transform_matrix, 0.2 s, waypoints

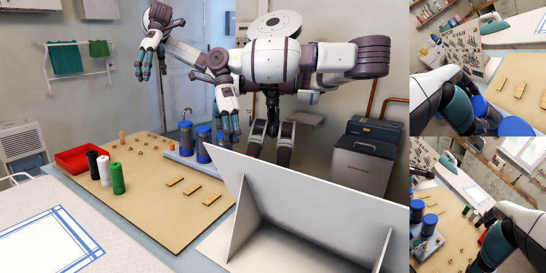R 576 -386 328, 0 0 -100, 100 0 0, 119, tips 21 -13 152, 30 130 154, 6 130 155. L 712 -46 158, 0 0 -100, -78 -63 0, 46, tips 21 -19 153, 30 -87 154, 5 -85 154. Base. Camera 1444 192 479, -85 -36 -38, -38 92 -2
right matrix: 0.000 1.000 0.000 0.576 1.000 0.000 -0.001 -0.386 -0.001 0.000 -1.000 0.328; gripper: 0.119; thumb: 0.021 -0.013 0.152; index: 0.030 0.130 0.154; middle: 0.006 0.130 0.155
left matrix: 0.630 -0.776 0.001 0.712 -0.776 -0.630 -0.005 -0.046 0.004 0.002 -1.000 0.158; gripper: 0.046; thumb: 0.021 -0.019 0.153; index: 0.030 -0.087 0.154; middle: 0.005 -0.085 0.154
base: 0.000 0.000 0.000

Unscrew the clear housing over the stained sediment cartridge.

right matrix: 0.000 1.000 0.000 0.576 1.000 0.000 0.000 -0.386 0.000 0.000 -1.000 0.328
left matrix: 0.818 -0.576 0.004 0.712 -0.576 -0.818 0.003 -0.046 0.001 -0.005 -1.000 0.162; gripper: 0.032; thumb: 0.026 -0.058 0.144; index: 0.029 -0.063 0.147; middle: 0.006 -0.073 0.150
